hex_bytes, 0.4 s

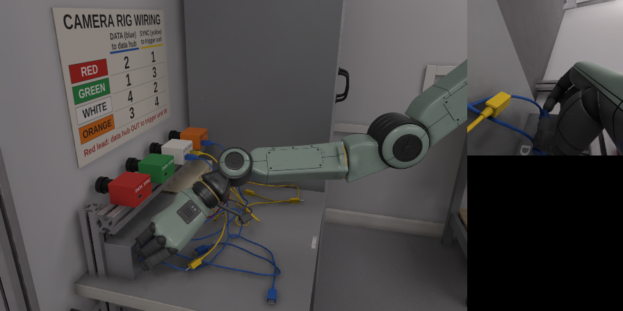R -177 470 628, -68 72 13, -29 -10 -95, 4, tips 22 39 129, 24 70 131, 8 54 76, -14 52 68. Camera 512, 0 36 93, 100 0 0

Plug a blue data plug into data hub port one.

7D07FA8247F57F6805FFF80183E7E880D7CE7E7800800800800800800
